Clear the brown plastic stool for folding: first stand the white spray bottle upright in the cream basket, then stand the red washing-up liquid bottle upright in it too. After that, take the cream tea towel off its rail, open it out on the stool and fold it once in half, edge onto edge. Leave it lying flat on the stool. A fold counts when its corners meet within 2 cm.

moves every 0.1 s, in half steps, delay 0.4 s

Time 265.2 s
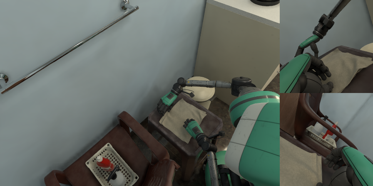C554 R508770401473591470431459440047t516517624i521578625m504578626r488578622l473581609e608713401 L549772376497585553548547426011t516465623i521439625m504439625r488438622l473436609e557736248

Rt494496500
Rt494496500 Lt498511502
hold
Rt494495500 Lt498511502
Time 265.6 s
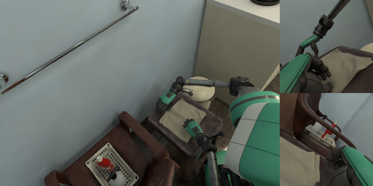C554 R507770403473591469431459440047t518517624i521578625m504578626r488578622l473581609e607713402 L549772376497585553548547426011t515465624i521439625m504439625r488438622l473436609e557736248

R498498499 Lt498512502
R500494500
R504486501e507500498 Lt498513502
R510478500t502501500
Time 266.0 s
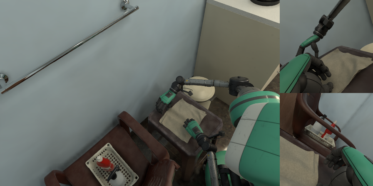C554 R507770403473591470431459440047t515516624i521578625m504578626r488578622l473581609e606713402 L549772376497585553548548426012t515466624i521439625m504439625r488438622l473436609e557736248

R529476502t503503500
R549478506t503503500 Lt498512502
R571480510t502502500
R587482513
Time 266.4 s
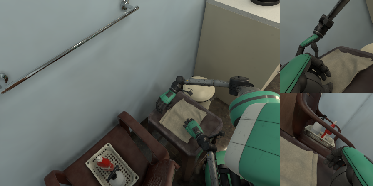C554 R507768404472591470431459440051t511512624i521578625m504578626r488578622l473581609e608713401 L549772376497585553548548426013t515467624i521439625m504439625r488438622l473436609e557735248

R597486513
R600488513e570492466
R598492509
R591496501
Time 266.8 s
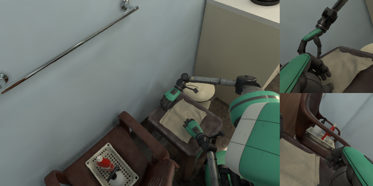C554 R516764405472591470431459440049t514515625i521578625m504578626r488578622l473581609e616711400 L549772376497585553548548426013t515467624i521439625m504439625r488438622l473436609e557735248

R583502492 Lt498512503
R578508483
R573514476
R568516472
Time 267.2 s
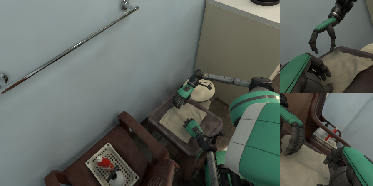C554 R537762407472591470431459440048t515515625i521578625m504578626r488578622l473581609e631708393 L549772376497585553548548426014t515467624i521439625m504439625r488438622l473436609e557735248

R560516473 Lt499513501
R550514479
R535510485e518498474
R523506490e512500482
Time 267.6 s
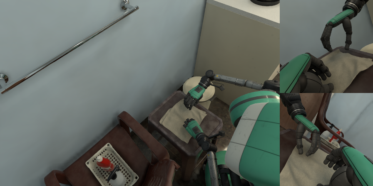C554 R553763403472591470431459440048t515515625i521578625m504578626r488578622l473581609e642706385 L549771376497585553548548426013t515467625i521439625m504439625r488438622l473436609e557735248

R512502494e503502492
hold
hold
hold
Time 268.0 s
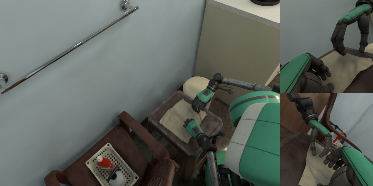C554 R564766398472591470431459440048t515515625i521578625m504578626r488578622l473581609e648704377 L549772376497585553548548426014t515468625i521439625m504439625r488438622l473436609e557735248

R501504498
R502510497 Lt498512501
R504514495
R503518492
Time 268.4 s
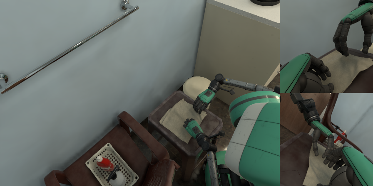C554 R565766397473591469431459440048t515515625i521578625m504578626r488578622l473581609e649704376 L549772376497585553548548426014t515468625i521439625m504439625r488438622l473436609e557735248

R502518494
R502514497
R503508500 Lt498512502
R501506498
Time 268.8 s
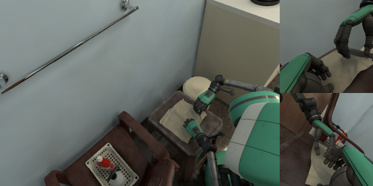C554 R566769396473591469431459440048t515515625i521578625m504578626r488578622l473581609e649705375 L549772376497585553548548426014t515468624i521439625m504439625r488438622l473436609e557735248

R501506498
R504506495 Lt498511502
R508504493t501497500
R509504492t501496500 Lt498510502
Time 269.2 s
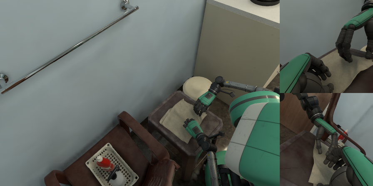C554 R566770396473591470431459440046t515517624i521578625m504578626r488578622l473581609e649706375 L549772376497585553548548426015t515468624i521439625m504439625r488438622l473436609e557735248

R510504490t501495500
R509504489t501495501
R507504491t502494501
R507504495t502494501 Lt498510502
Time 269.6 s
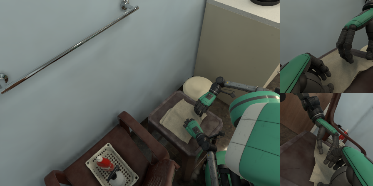C554 R567771395473591470431459440045t514518624i521578625m504578626r488578622l473581609e649705374 L549772376497585553548548426014t515468624i521439625m504439625r488438622l473436609e557735248

R505504497t502494501
Rt502493501 Lt498509502
hold
Rt502493500
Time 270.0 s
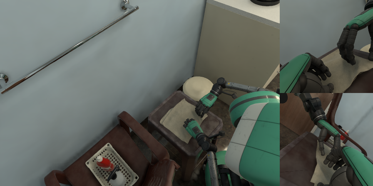C554 R569770393473591470431459440046t514518624i521578625m504578626r488578622l473581609e651705373 L549772376497585553548548426014t515468624i521439625m504439625r488438622l473436609e557735248

Lt499509502
Rt502492500
R502502501
R502500501
R499494502
R498488503 Lt498510501
R496478512
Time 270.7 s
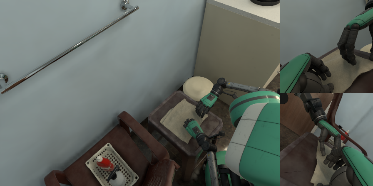C554 R569770393473591470431459440047t515516624i521578625m504578626r488578622l473581609e651704372 L549772376497585553548547426014t515467625i521439625m504439625r488438622l473436609e557735248

R495474519t499503500
R495476519t499505500
R496484515t499505500
R498492509
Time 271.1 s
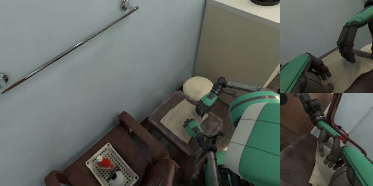C554 R569768394473591470431459440054t516509624i521578625m504578626r488578622l473581609e651703373 L549772376497585553548547426014t515468625i521439625m504439625r488438622l473436609e557735248

Rt499502500
hold
hold
L500508500t498509501
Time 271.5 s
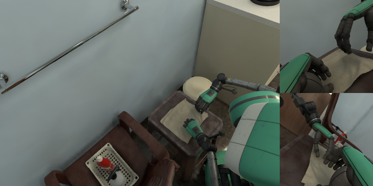C554 R568764397473591469431459440049t516514625i521578625m504578626r488578622l473581609e651702375 L549772376497585553548547426014t515468624i521439625m504439625r488438622l473436609e557735248

L500504500
L498500499
L500492497t499508501
L498486493t499506501
L493480487499498502500t500503501
L483474476499494504500t501495500
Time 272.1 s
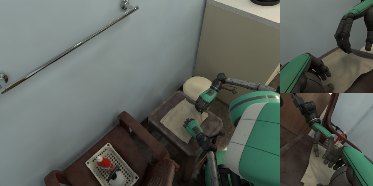C554 R568764397473591469431459440048t515515625i521578625m504578626r488578622l473581609e651702375 L549771376497585552548547426016t515470624i521439625m504439625r488438622l473436609e557735248

L477472464501494506500t501493499
L471472454499492507500t501493499e485498458
L467472445498490509500e483496453
L464476443497488510500
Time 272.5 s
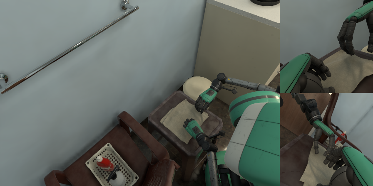C554 R568764397473591469431459440048t515515625i521578625m504578626r488578622l473581609e651702375 L547767374495585552548547426021t514475625i521439625m504439625r488438622l473436609e556735245

L462484442497488513500
L462494444498488516500
L463502447499486517500
L466508453499486517500
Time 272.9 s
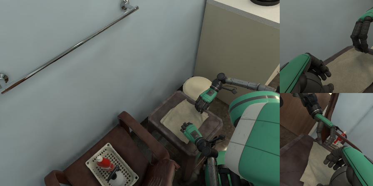C554 R568764397473591469431459440048t515515625i521578625m504578626r488578622l473581609e651702375 L540762363486585550550550430014t515468625i521439625m504439625r488438622l473436609e553735236

L470508458499488517500e515504468
L478506470499492514500
L488504480500494510500
L495502491
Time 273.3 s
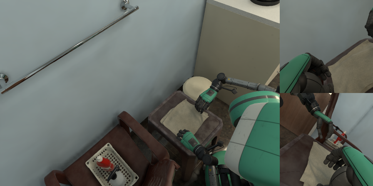C554 R568764397473591469431459440048t515515625i521578625m504578626r488578622l473581609e651702375 L532761353474584548551555433014t515468625i521439625m504439625r488438622l473436609e555736229

hold
hold
L500500500
R500498500
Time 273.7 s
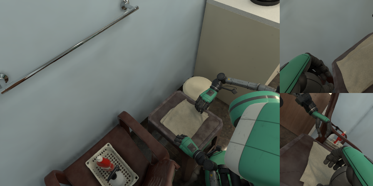C554 R568764397473591469431459440048t515515625i521578625m504578626r488578622l473581609e651702375 L528762347464581546550559436014t515468625i521439625m504439625r488438622l473436609e558737223

R502496507498500503500
R508492516495500506500
R513486531493500509500
R518480542489502514500
R520482549488506518500
R521488550489512520500
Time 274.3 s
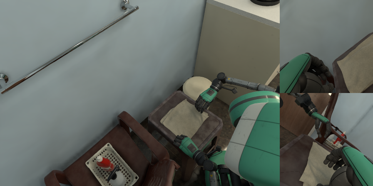C554 R568764398471590468432457441048t515515625i521578625m504578626r488578622l473581609e650703375 L527762347464581546550559436014t515468625i521439625m504439625r488438622l473436609e558737223

R518496545495518519500
R516502538498524519500
R514506534501530518500
R513508531501532518500e498532460
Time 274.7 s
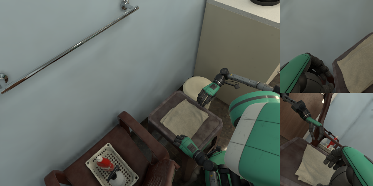C554 R572760408458583463436444448048t515515625i521578625m504578626r488578622l473581609e648705377 L528763347464581546550559436014t515468625i521439625m504439625r488438622l473436609e558737223

R512510530502532520500
R512510530502532520500
R511510532502534520500
R511510532502532520500
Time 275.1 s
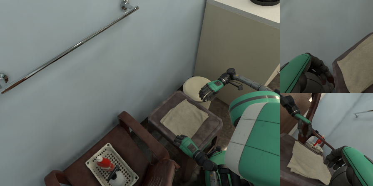C554 R575760416441576473435435461048t515515625i521578625m504578626r488578622l473581609e647711371 L527762347464581546550559436014t515468625i521439625m504439625r488438622l473436609e558736223

R509510527502530517500
R508508525502526514500
R506506518501520511500
R504504511501512508500
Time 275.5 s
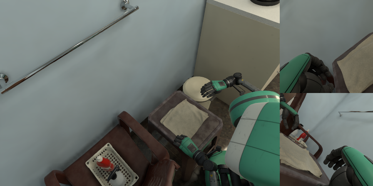C554 R576762422428568487437427473048t515515625i521578625m504578626r488578622l473581609e646715366 L528763347464581546550559436014t515468625i521439625m504439625r488438622l473436609e558736223

R502500504502506504500
hold
R500500500
hold
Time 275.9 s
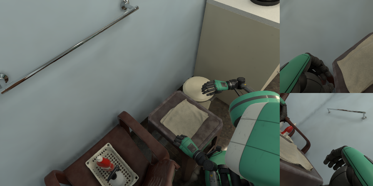C554 R578763427420560501441421483048t515515625i521578625m504578626r488578622l473581609e644720361 L528762347464581546550559436014t515468625i521439625m504439625r488438622l473436609e558736223

hold
R499498494500496497500 L503500502
R499494489499490494500 L506500505500502497500
R498492480499482489500 L511500509499504494500
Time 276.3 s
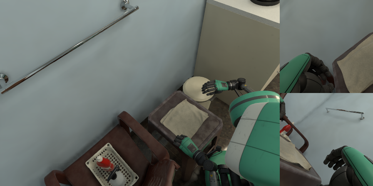C554 R578763427420560502441421483048t515515625i521578625m504578626r488578622l473581609e643721360 L528763347464581546550559436014t515468625i521439625m504439625r488438622l473436609e558736223

R495490471498476486500 L513500513501506493500
R495488465498470483500 L518502517501506493500
R493488461498468480500 L520502516501508493500
R494488459498466480500 L522502517502508491500
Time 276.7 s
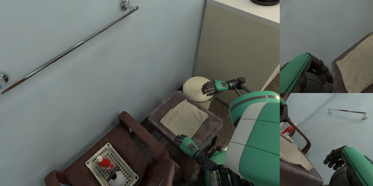C554 R577763425422563497439424479048t515515625i521578625m504578626r488578622l473581609e645719361 L529763348466582547550558435014t515468625i521439625m504439625r488438622l473436609e557736224

R492488458498466480500e510472526 L521502519502508491500
R494488459498466480500e506474528 L521502519501508493500
R492488458499466479500e505474529 L520502516499508492500
R492492458499470479500 L522504517500506490500
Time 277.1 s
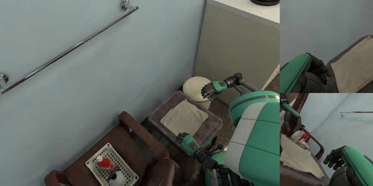C554 R576761417434572480435432466048t515515625i521578625m504578626r488578622l473581609e648712366 L533763352473583549550555433014t515468625i521439625m504439625r488438622l473436609e557736226

R489496456499472482500 L521506519502506491500
R488504454502480484500 L522508520502508491500
R486514450504488485500 L523512519500508490500
R483522451508494486500 L525516520500508490500
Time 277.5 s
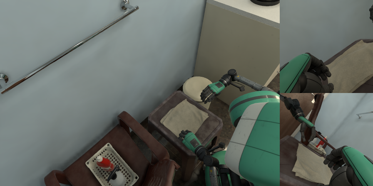C554 R575759409450580467435440453048t515515625i521578625m504578626r488578622l473581609e649708370 L537764355480584550549553431014t515468625i521439625m504439625r488438622l473436609e555736228

R481526449510498487500 L525518520502508491500e496496515
R483526453509500489500 L523518519502508491500e496496515
R485522458507500491500 L520516516501506493500
R489518468507500495500 L516512512499504494500
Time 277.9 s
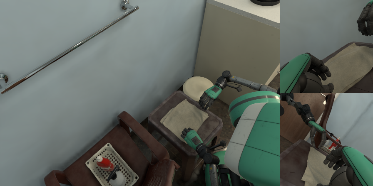C554 R573761399464586463435449444048t515515625i521578625m504578626r488578622l473581609e651704373 L542766359488585551549550429014t515468625i521439625m504439625r488438622l473436609e555736231

R492510481505500497500 L511508506501504496500
R497504490 L506502502
L502500501
R500500500
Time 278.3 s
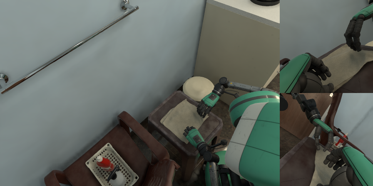C554 R569767389472591469431458440048t515515625i521578625m504578626r488578622l473581609e653703370 L548770363496585552548547426014t515468625i521439625m504439625r488438622l473436609e555736235

L500500500
hold
hold
R501502498 L502500501
R502504497 L503502502
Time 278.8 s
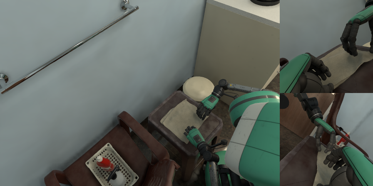C554 R569768388473591470431460440048t515515625i521578625m504578626r488578622l473581609e653702369 L548770363497585552548547426014t515468625i521439625m504439625r488438622l473436609e555736235

R507508495 L503506502
R507510495 L502508504
R505510497 L500508503
R501508498 L502508501
R500506500 L500510500
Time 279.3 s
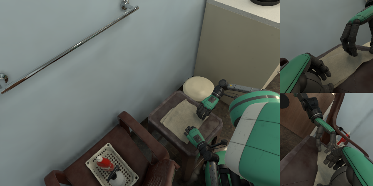C554 R569768388473591470431459440048t515515625i521578625m504578626r488578622l473581609e653703369 L549771364497585552548547426014t515468625i521439625m504439625r488438622l473436609e555736235

R500506500
L498508499t499505501
Rt500498500
Rt500497500 Lt499507501
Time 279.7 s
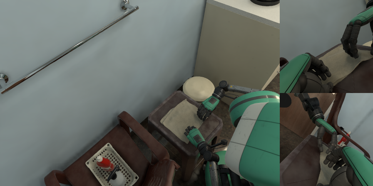C554 R570770387473591470431459440047t515516624i521578625m504578626r488578622l473581609e653703369 L549772364497585553548547426011t515464624i521439625m504439625r488438622l473436609e557736236

Rt500496500 Lt499508502
Lt499509502
R500504500t501495501 Lt498509502
R500504503 Lt498510502
R501504506t501494501 Lt498511502
R502504507 Lt498511503
R504504508t499492501 Lt498512503
R503504510e497508498
R503504510t498491500 Lt497513502
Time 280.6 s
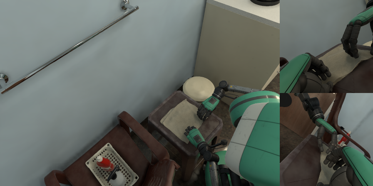C554 R570771387473591470431460440045t516518624i521578625m504578626r488578622l473581609e653703369 L549772364497585553548548426011t516464623i521439625m504439625r488438622l473436609e557737236

R503504510t498491500
R504504508t498490500 Lt497513502
Rt498490500 Lt497514502
R502504504
